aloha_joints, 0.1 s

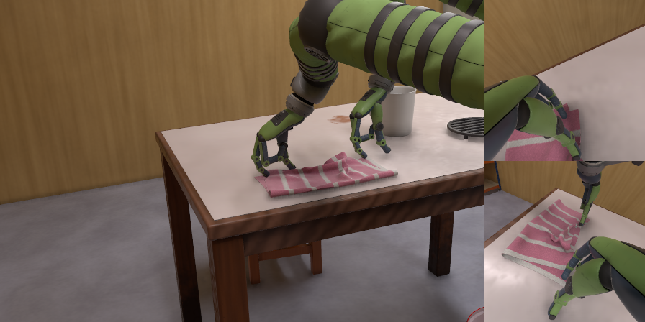R joints -22 64 -78 114 86 79 -134, 491 -379 20, -21 8 -97, 70 71 -9, 27, tips 16 11 146, 15 74 144, 6 33 81. L joints -19 80 37 68 -94 77 132, 670 -193 19, 5 -19 -98, -70 -71 10, 29, tips 16 -9 146, 15 -73 144, 6 -33 81. Torso joints 430. Camera 176 857 452, 46 -82 -33, -88 -47 -7
[-0.328, 1.397, 0.645, 1.192, -1.632, 1.343, 2.298, 0.25, 0.016, -0.009, 0.146, 0.015, -0.073, 0.144, 0.006, -0.033, 0.081, -0.388, 1.123, -1.357, 1.998, 1.498, 1.379, -2.338, 0.23, 0.016, 0.011, 0.146, 0.015, 0.074, 0.144, 0.006, 0.033, 0.081, 0.430]

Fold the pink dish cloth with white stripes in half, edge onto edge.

[-0.326, 1.399, 0.644, 1.191, -1.631, 1.340, 2.297, 0.26, 0.015, -0.008, 0.146, 0.015, -0.074, 0.144, 0.006, -0.034, 0.080, -0.415, 1.115, -1.362, 1.991, 1.491, 1.374, -2.303, 0.24, 0.015, 0.008, 0.146, 0.016, 0.073, 0.144, 0.006, 0.034, 0.081, 0.430]
